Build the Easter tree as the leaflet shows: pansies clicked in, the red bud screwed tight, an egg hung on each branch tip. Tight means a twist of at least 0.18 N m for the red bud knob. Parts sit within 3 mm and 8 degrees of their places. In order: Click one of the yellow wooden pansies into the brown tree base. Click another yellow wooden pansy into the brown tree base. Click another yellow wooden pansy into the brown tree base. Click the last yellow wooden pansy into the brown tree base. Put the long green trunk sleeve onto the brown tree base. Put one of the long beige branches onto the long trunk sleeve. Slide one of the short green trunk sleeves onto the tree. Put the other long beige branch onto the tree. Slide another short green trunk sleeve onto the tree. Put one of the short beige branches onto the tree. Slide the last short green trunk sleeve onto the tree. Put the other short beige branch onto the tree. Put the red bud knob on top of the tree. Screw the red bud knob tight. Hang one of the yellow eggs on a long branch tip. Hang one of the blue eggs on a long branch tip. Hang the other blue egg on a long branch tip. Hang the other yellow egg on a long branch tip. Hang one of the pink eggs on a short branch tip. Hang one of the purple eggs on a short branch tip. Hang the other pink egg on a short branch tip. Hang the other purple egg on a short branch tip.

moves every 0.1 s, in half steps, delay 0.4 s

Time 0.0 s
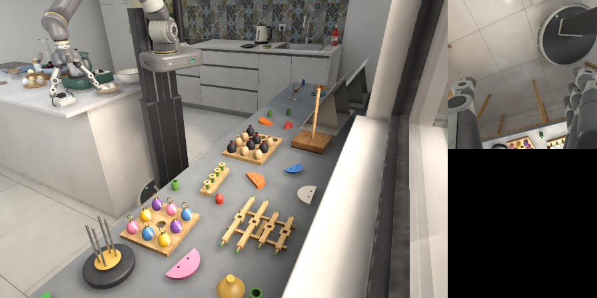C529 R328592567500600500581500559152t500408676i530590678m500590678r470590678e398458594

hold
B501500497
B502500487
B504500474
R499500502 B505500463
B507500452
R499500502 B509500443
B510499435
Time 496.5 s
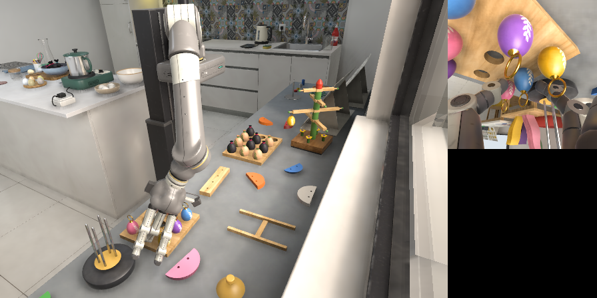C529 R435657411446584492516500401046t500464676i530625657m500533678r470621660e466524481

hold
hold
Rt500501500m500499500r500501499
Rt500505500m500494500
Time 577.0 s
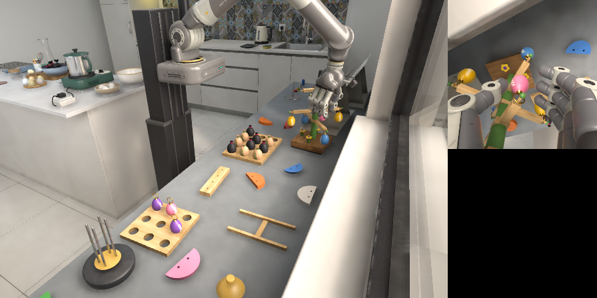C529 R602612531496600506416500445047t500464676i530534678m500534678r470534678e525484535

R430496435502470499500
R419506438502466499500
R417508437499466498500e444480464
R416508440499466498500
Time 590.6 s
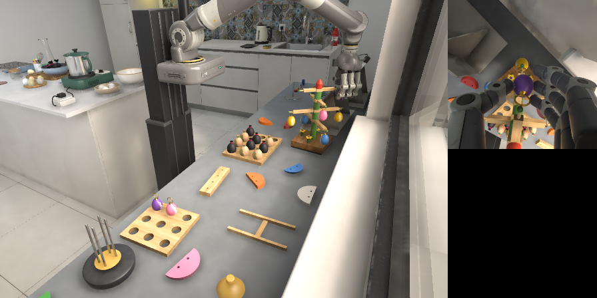C529 R626606557500600502516502401032t500473675i530525678m500528678r470525678e536496541

hold
hold
hold
R494498502
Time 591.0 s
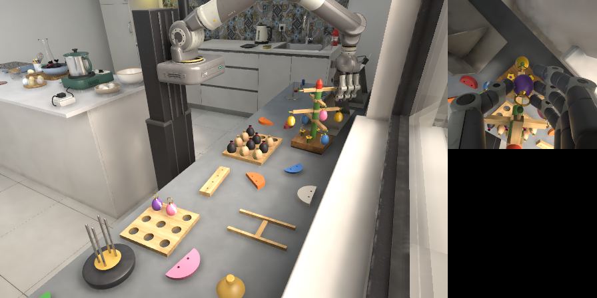C529 R625606557500600502516502401032t500473675i530525678m500528678r470525678e536496540

R490498503
R487498499
R487500499
R487500499
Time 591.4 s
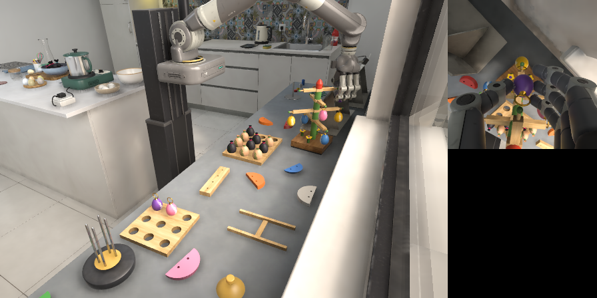C529 R625606556500600502516502401032t500473675i530525678m500528678r470525678e536495540

R484500499
R485498496
R486498498
R487500499
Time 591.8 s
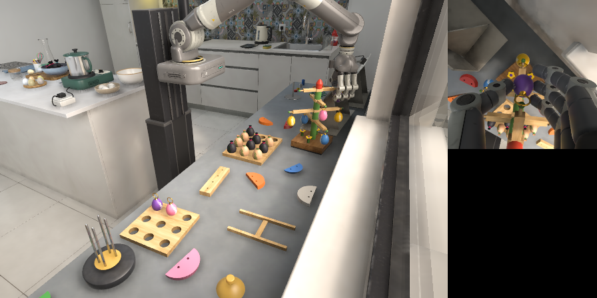C529 R622606557500600502516502401032t500473675i530525678m500528678r470525678e534493540

R490502500
R493502498
R496504498
R497506500
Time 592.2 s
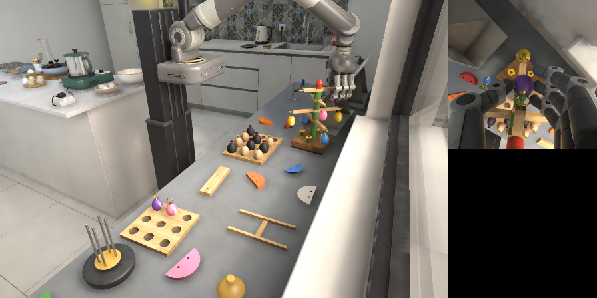C529 R619606556501600502516502401032t500473675i530525678m500528678r470525678e532491539

R500506500
hold
R500500500
hold
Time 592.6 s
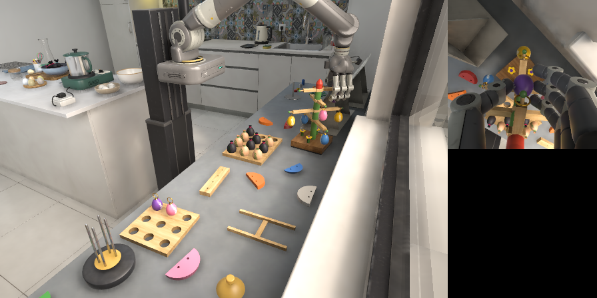C529 R618607556500600502516502401032t500473675i530525678m500528678r470525678e532491538

hold
Rt500501500m500498500
Rt500501500m500499500
Rt500498500i500502500m500502500r500502500
Rt500497500i500503500m500503500r500503500
Rt500495500i500505500m500504500r500505500
Rt500494500i500507500m500505500r500507500
Rt500495500m500503500
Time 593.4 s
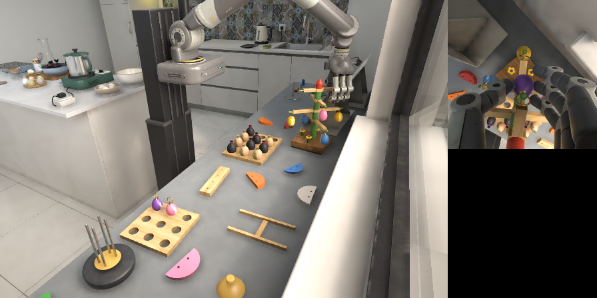C529 R618607556500600502516502401033t500472676i530525678m500528678r470525678e532491539

Rt500496500
hold
Ri500501500r500501500
hold
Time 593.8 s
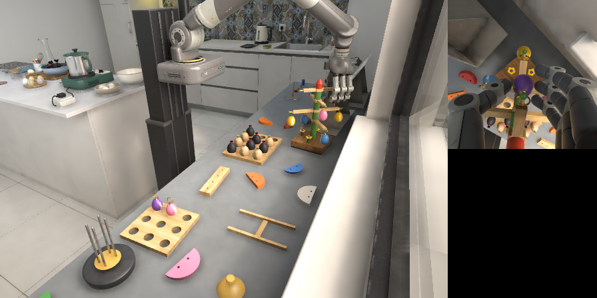C529 R618607556500600502516502401042t500467676i530531678m500533678r470531678e532491539

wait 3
R504496499
R509488498
R514478499
R520466500
R526454501
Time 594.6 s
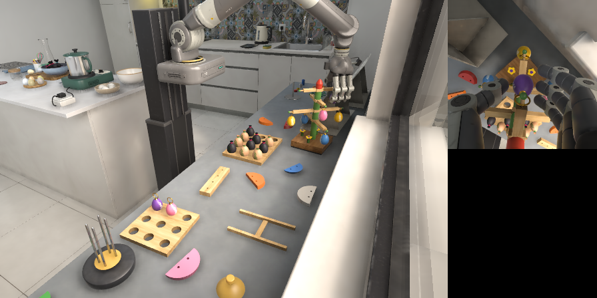C529 R618607556500600502516502401046t500465676i530533678m500534678r470533678e532491539

R527442500
R522430493e499492508
R511424484498498501500e491484502
R484432465498494501500
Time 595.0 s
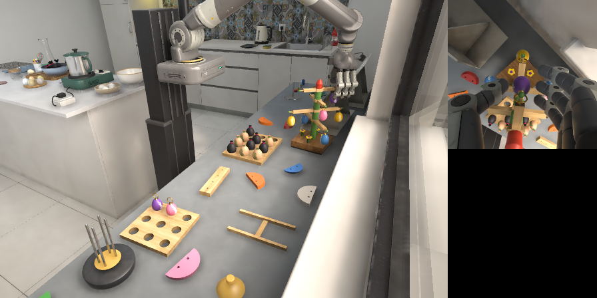C529 R623600556500600502516502401046t500465676i530533678m500534678r470533678e533491541

R458442446500492500500
R440454435500490500500
R433462433500486500500
R427478435498484501500
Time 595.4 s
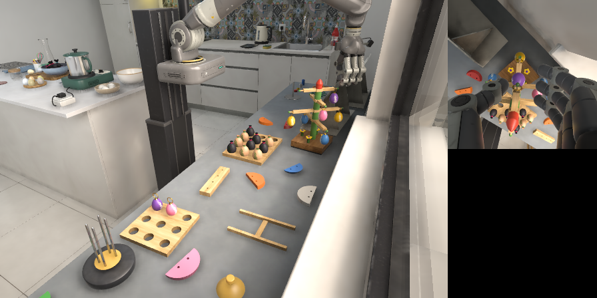C529 R624585552500600501518501402046t500465676i530533678m500534678r470533678e530486541

R424492437498482501500e436464470
R419506441500480503500e437470469
R416516440498480501500e439472475
R417520445498480501500e440474479
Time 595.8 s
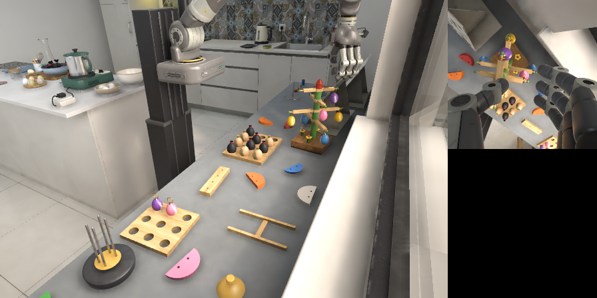C529 R610576538501600501528500404046t500465676i530533678m500534678r470533678e515474535

R418520449498478501500e444478482
R417520445497478502500e444478484
R416520443498480501500
R416520443500480503500
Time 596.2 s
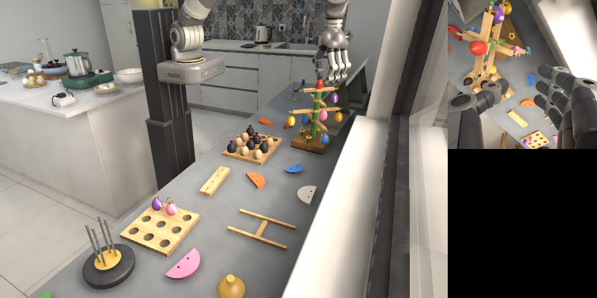C529 R591579525501600500542499409046t500465676i530533678m500534678r470533678e501468529

R417518445498478501500
R420518445498478501500
R421518444498480501500
R420520445497480502500e450494490
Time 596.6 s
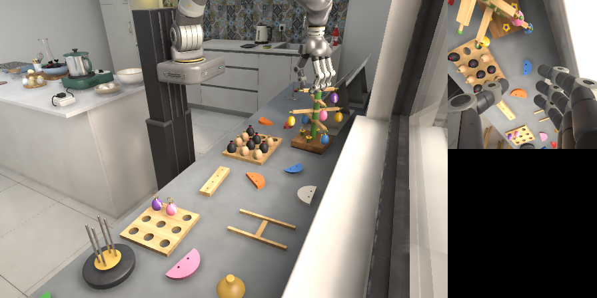C529 R572584513500600498557498418046t500465676i530533678m500534678r470533678e488463527

R420520445497478502500
R417522445498478501500
R417524445498480501500
R416526447498480501500
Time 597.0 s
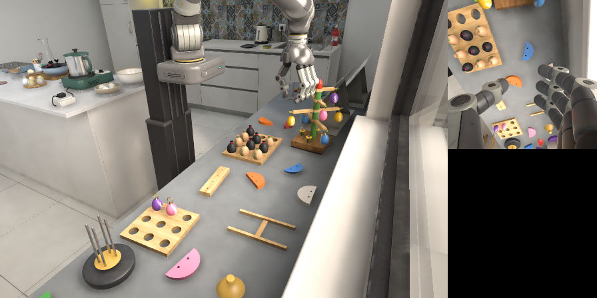C529 R555588501501600497570497428046t500465676i530533678m500534678r470533678e477461525

R416526447497478502500
R418526449497478502500e454506484
R420528449498478501500
R419530448498478501500
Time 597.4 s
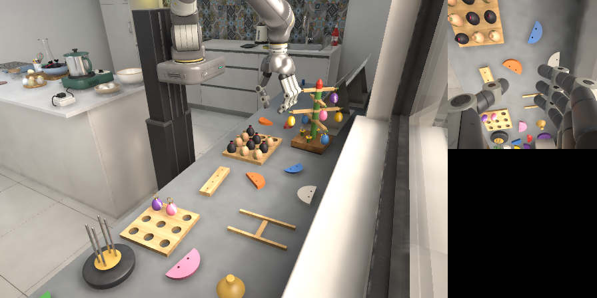C529 R536593489501600496581497441046t500465676i530533678m500534678r470533678e467460523

R421530447497478502500
R419534448497478502500
R420538449497478502500
R420540452497478502500
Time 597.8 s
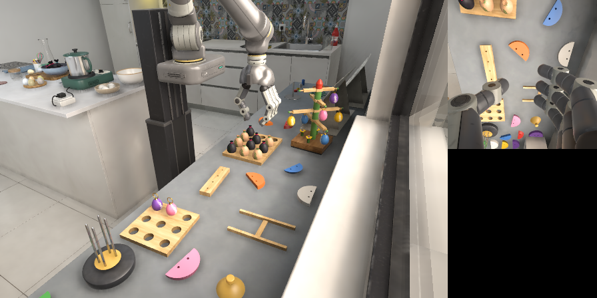C529 R518599478501600494590496456046t500465676i530533678m500534678r470533678e456462520

R421540457497478502500e452524478
R420540455496478501500
R418540453496476501500
R420540452497476502500
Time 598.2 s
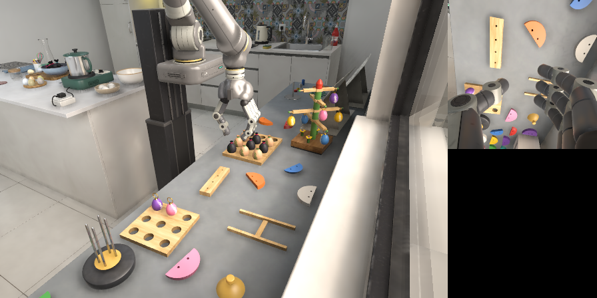C529 R500608467501600493596497473046t500465676i530533678m500534678r470533678e447466515

R422542451497478502500
R423540453497478502500
R421540457497478502500
R423538460497478502500e448540486
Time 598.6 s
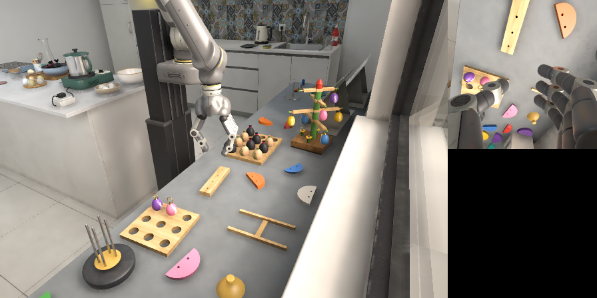C529 R480618456502600491600498493046t500465676i530533678m500534678r470533678e436473510

R427538462497480502500
R436542463497484502500
R447546465498488501500
R461544471498494501500
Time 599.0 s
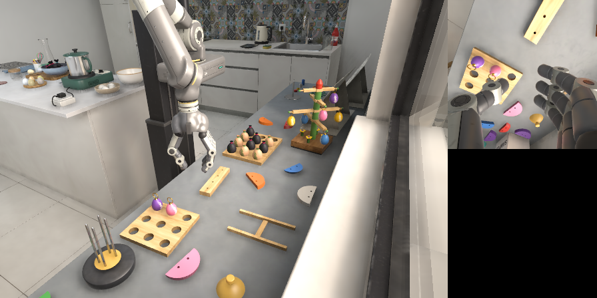C529 R465626447502599490600499508046t500465676i530533678m500534678r470533678e425482506

R470542480
R479534485497500500500
R484528489
R487520492
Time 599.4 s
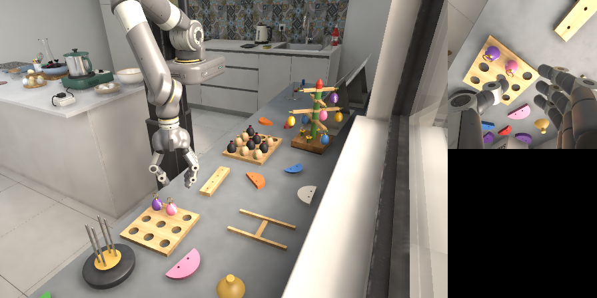C529 R451637439502599489598500518046t500465676i530533678m500534678r470533678e418492503

R494512495
R498506497
hold
hold
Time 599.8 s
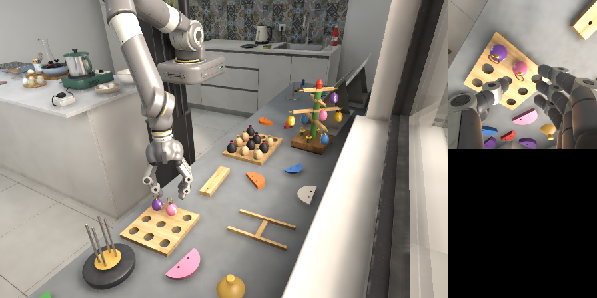C529 R448642437502599489598500517046t500465676i530533678m500534678r470533678e416497500

hold
R500502500
R500508500
R500518500
R500526500
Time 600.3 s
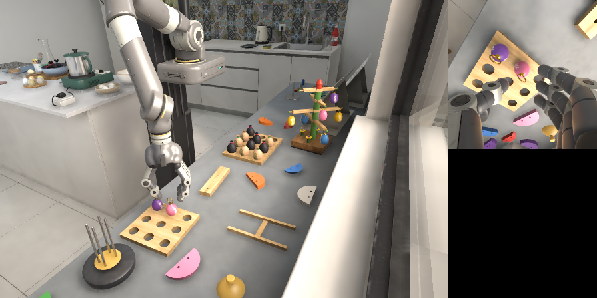C529 R448643437502599488598500517046t500465676i530533678m500534678r470533678e416498500

R500532503e499524488
R498538504
R498538501
R500532497
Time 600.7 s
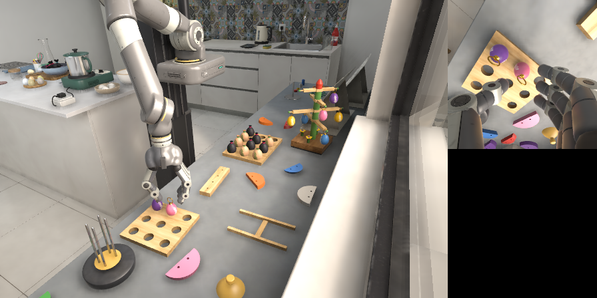C529 R448647437502599488598500517046t500465676i530533678m500534678r470533678e417500498

R500524497
R498520501
R498514501
R500508500
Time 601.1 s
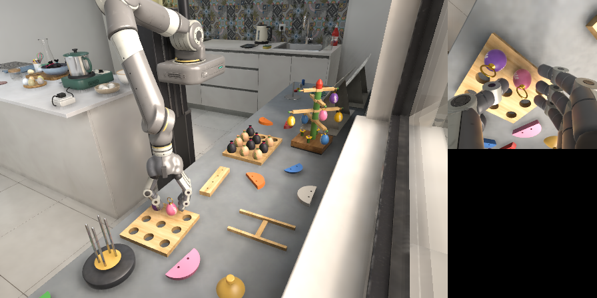C529 R448655437502599488598500517046t500465676i530533678m500534678r470533678e417506495

hold
hold
hold
Rt500505500i500495500m500494500r500495500
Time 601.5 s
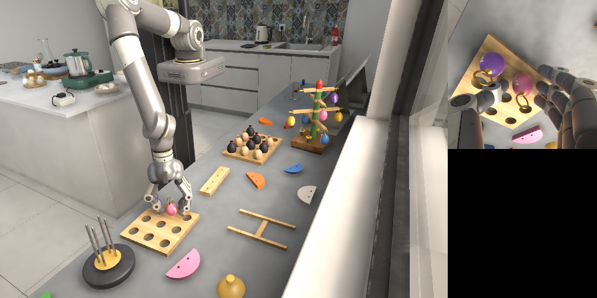C529 R447658437502599488598500517046t500465676i530533678m500534678r470533678e418508494

hold
Ri500495500m500494500r500495500
Rt500505500i500495500m500496500r500495500
Rt500502500i500499500r500499500
Rt500504499i500498499m500497499r500498499
Rt500503499
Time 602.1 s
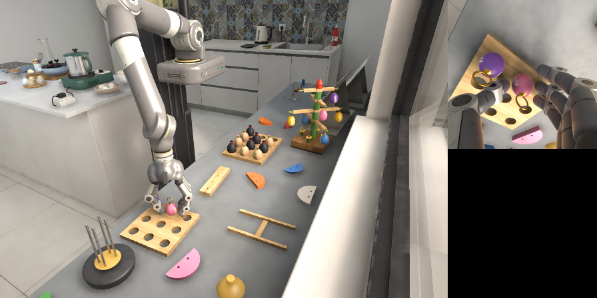C529 R448658437502599488598500517038t500468676i530530678m500529678r470530678e418508494

Rt500504499i500498500m500496499r500498500
hold
hold
R500492500
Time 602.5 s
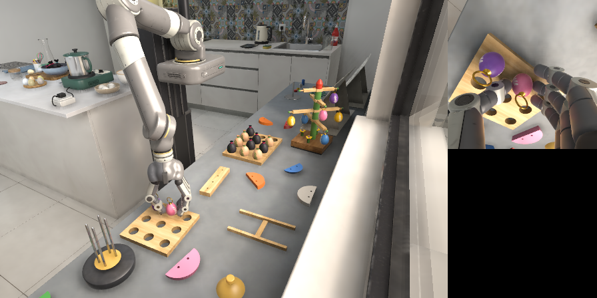C529 R448658437502599488598500517034t500470676i530527678m500527678r470527678e418508494

R500480500
R500466500
R498452501
R501438504
R508426507e490452530
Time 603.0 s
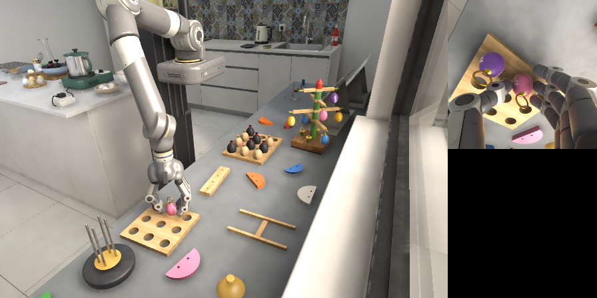C529 R448657437502599488598500517033t500471675i530525678m500527678r470525678e418507495

R524426519503498500500
R539430533503496500500
R558448549504494502500
R568466562504492502500
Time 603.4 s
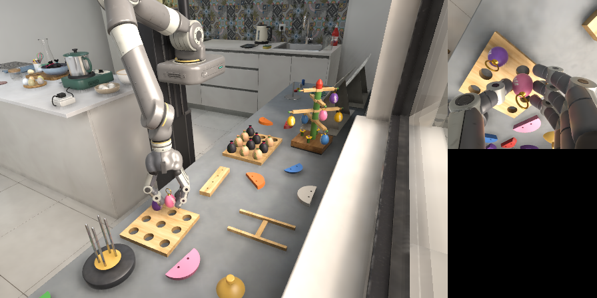C529 R448645437502599488598500517033t500471675i530525678m500527678r470525678e416497500

R573478565506492501500e537466510
R572480564506494501500e533470508
R572478564506494501500e537470510
R573474565504492499500e541468512
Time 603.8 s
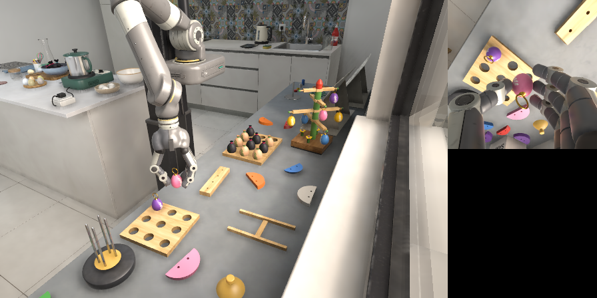C529 R460631448502599490598501522033t500471675i530525678m500527678r470525678e423485505

R573474568504492502500e539470513
R573474565504494502500e538474512
R572476564506494501500e540478510
R572478564504492499500e539480509
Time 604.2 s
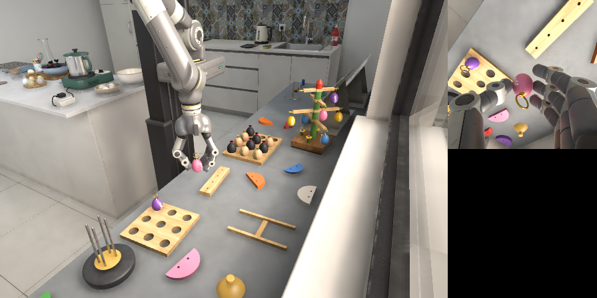C529 R474627460501600493597500526033t500471675i530525678m500527678r470525678e432478507

R570480565504492499500
R569482566506492501500
R568482569504494502500
R568480572503494500500
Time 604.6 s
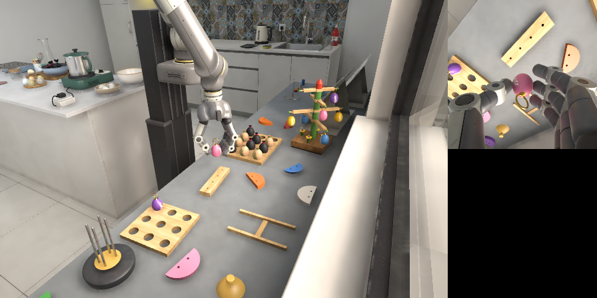C529 R490621474501600495595501531033t500471675i530525678m500527678r470525678e441472510

R562484574503492500500e537488510
R559488576503492500500e535492507
R556488576502492499500
R555488578502492499500
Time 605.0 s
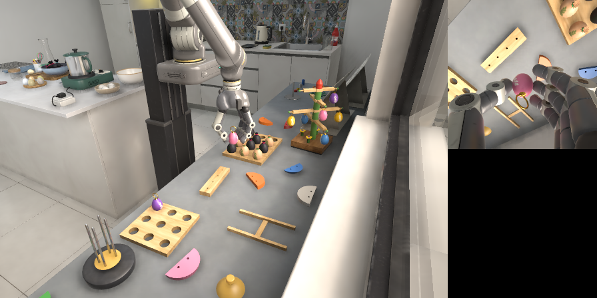C529 R506617489500600497593501536033t500471675i530525678m500527678r470525678e452468512

R552490584502492499500
R548494589502492499500
R547494587502490499500e548496512
R548494589500490500500e548500512
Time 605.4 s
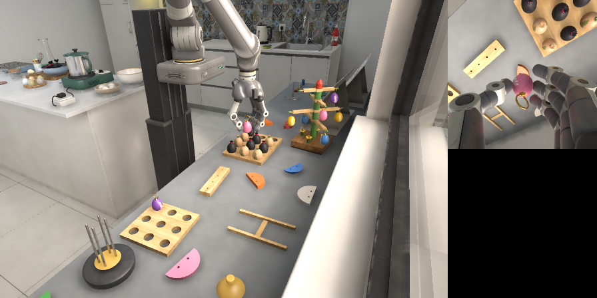C529 R519614506500600498591501542033t500471675i530525678m500527678r470525678e461466515

R548496589500492500500e555502514
R548498592502492499500
R546498590502492499500
R547498587500492500500
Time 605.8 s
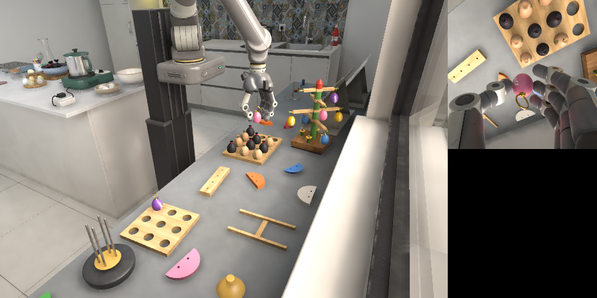C529 R531612527500600498587501549033t500471675i530525678m500527678r470525678e473464519

R547496587500492500500
R545496588502492499500e557512517
R547498587502492499500e560518518
R552502584499492498500e565520524
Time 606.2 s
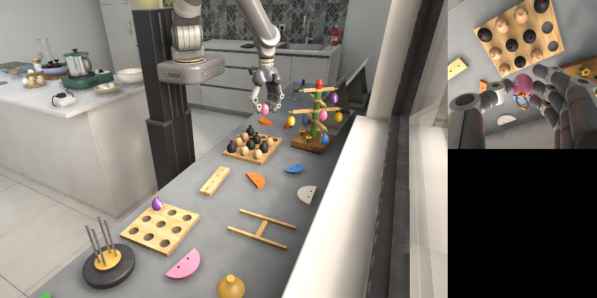C529 R541612545500600498585501553033t500471675i530525678m500527678r470525678e487465523

R558506579498490497500
R561510572498490497500
R562514561496492498500
R562516551495494496500
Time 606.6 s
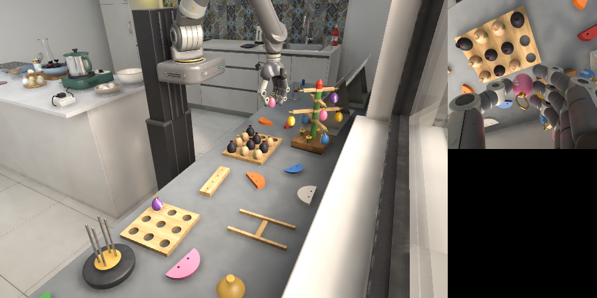C529 R553612566501600497581501559033t500471675i530525678m500527678r470525678e501468528

R562516544496494495500
R558516539496494495500e549532526
R556512526496496495500e541530519
R557508513498496497500e532526513
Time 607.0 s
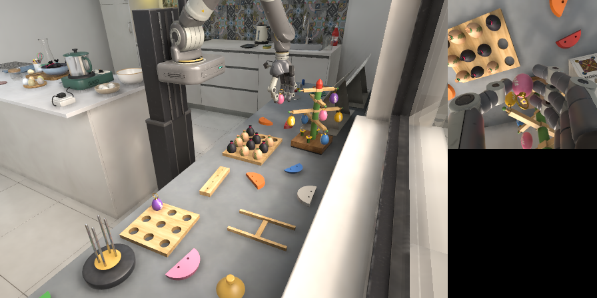C529 R566614578502600495577502563033t500471675i530525678m500527678r470525678e516475536

R554506500e524524505
R550504490e517522500
R545502487e513518498
R538500487e510516497
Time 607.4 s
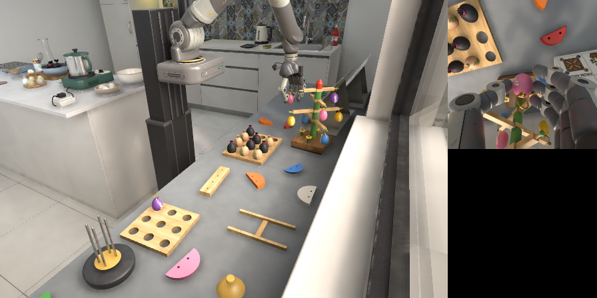C529 R579617585504600492575502566033t500471675i530525678m500527678r470525678e526481540

R532500489e508514497
R527500490e508512497
R523500491499498498500
R518500491
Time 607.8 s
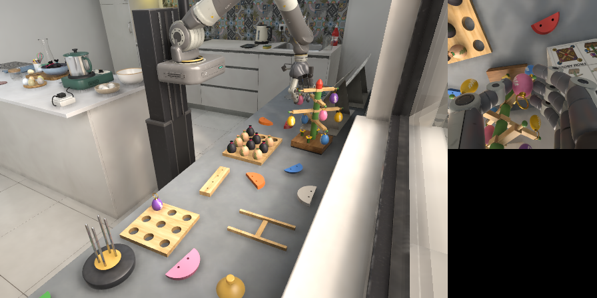C529 R589618583505600492575502566033t500471675i530525678m500527678r470525678e529486540

R511500494
R506498498
R504498499
hold
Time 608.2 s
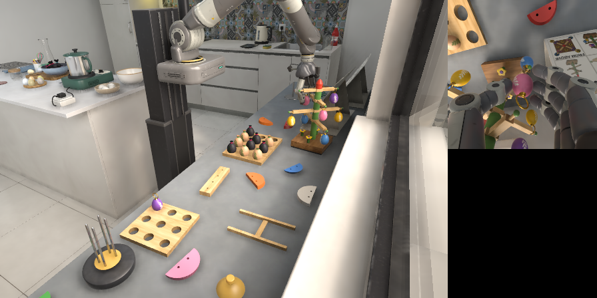C529 R595618581505599491574502567033t500471675i530525678m500527678r470525678e531488540

hold
R501500494
R502502489
R502502486
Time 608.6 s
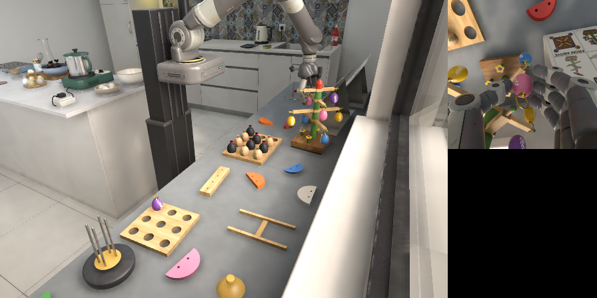C529 R597618581505599491574502567033t500471675i530525678m500527678r470525678e531488540

R502500486
R503498483
R501500482
R501500482
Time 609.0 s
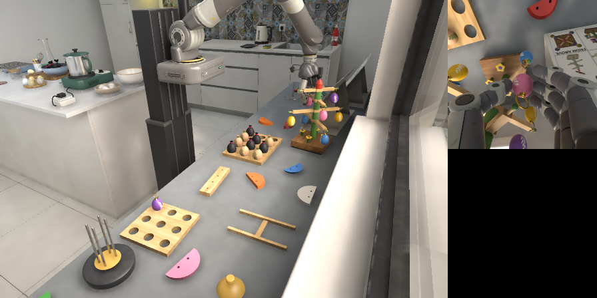C529 R597619579505599491574502567033t500471675i530525678m500527678r470525678e531489539

R503500483
R502500486
R500502490
R499504496
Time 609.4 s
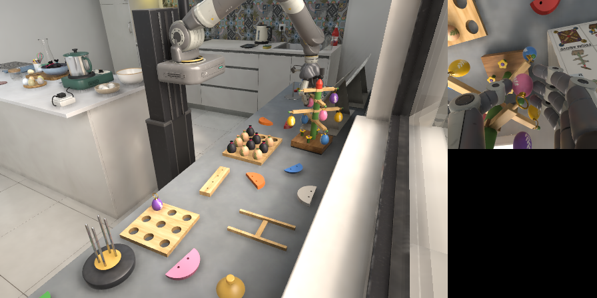C529 R597619575505599491574502567033t500471675i530525678m500527678r470525678e530489537

R499504498
R500504500
R500504500
hold
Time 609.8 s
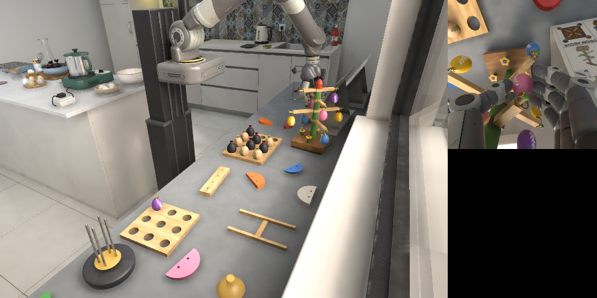C529 R598619573505599491574502567033t500471675i530525678m500527678r470525678e529489536

hold
R498502501
R497502502
Rm500495499
